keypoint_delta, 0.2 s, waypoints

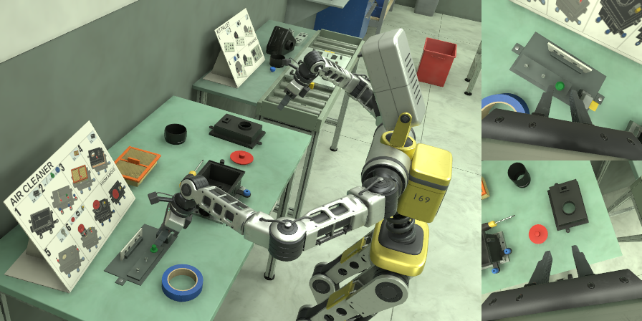R 255 851 1658, -36 92 18, 44 0 90, 39. L -118 1011 1070, -42 91 1, 4 0 100, 31. Base. Camera 1075, 6 56 83, 99 -11 0

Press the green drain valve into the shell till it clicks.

R500501499499499501499499501 L499502501500500499500500499 B500500500
